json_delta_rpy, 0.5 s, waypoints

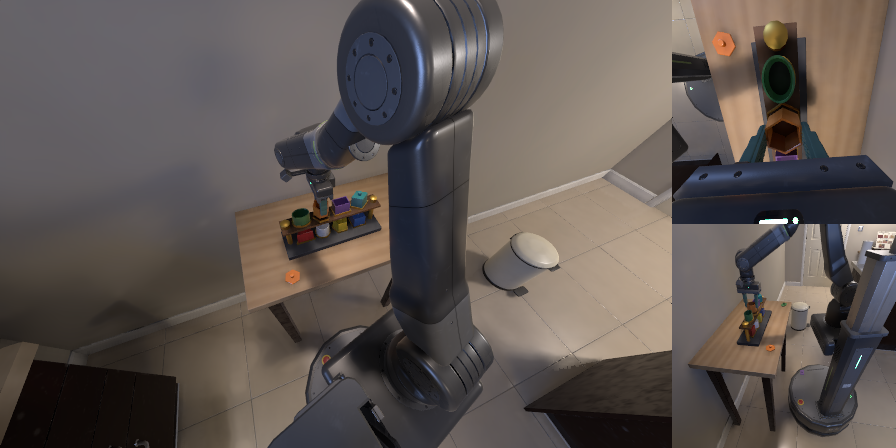R 114 483 988, 0 0 -100, 24 97 0, 45. Base. Head 54 52. Camera -127 63 1519, 35 50 -79, 81 -58 0

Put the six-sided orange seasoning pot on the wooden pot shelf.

{"arm": {"position": {"x": 0.1, "y": -0.3, "z": -16.6}, "rotation": {"roll": 0.0, "pitch": 0.1, "yaw": -0.1}, "grip": 0.33}}
